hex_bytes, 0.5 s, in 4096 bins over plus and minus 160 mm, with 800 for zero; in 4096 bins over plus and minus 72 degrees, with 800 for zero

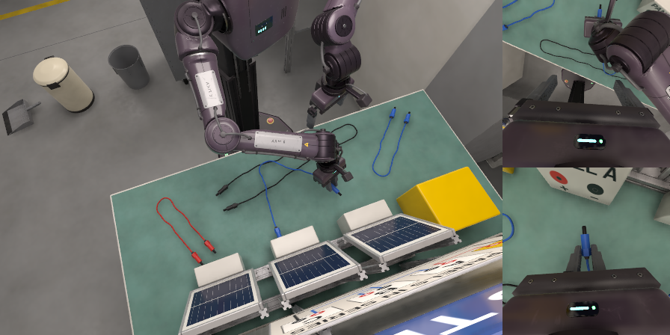R 233 1022 343, 24 94 -26, -75 1 -66, 18. L 174 743 473, 0 100 0, -76 0 -64, 110. Base. Camera 1092, -5 92 38, 100 6 0

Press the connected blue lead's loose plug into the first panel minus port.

A4980997F727811A1DFFC8017FB800800800800000800800800
